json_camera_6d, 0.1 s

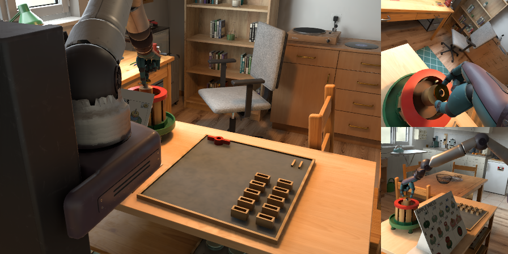R -167 -176 1421, 0 91 42, 13 -41 90, 24, tips 14 18 124, 15 69 125, 6 44 69, -10 41 62, -21 39 56. Base. Camera 651, 1 -91 -41
{"arm": {"position": [-0.167, -0.176, 1.421], "rotation": [-0.992, -0.056, 0.114, 0.127, -0.412, 0.902], "gripper": 0.024, "thumb": [0.014, 0.018, 0.124], "index": [0.015, 0.069, 0.125], "middle": [0.006, 0.044, 0.069], "ring": [-0.010, 0.041, 0.062], "little": [-0.021, 0.039, 0.056]}, "base": [0.000, 0.000, 0.000]}

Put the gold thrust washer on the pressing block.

{"arm": {"position": [-0.167, -0.163, 1.426], "rotation": [-0.992, -0.056, 0.114, 0.127, -0.412, 0.902], "gripper": 0.009, "thumb": [0.014, 0.022, 0.123], "index": [0.015, 0.065, 0.124], "middle": [0.006, 0.044, 0.069], "ring": [-0.010, 0.041, 0.062], "little": [-0.021, 0.039, 0.056]}, "base": [0.000, 0.000, 0.000]}
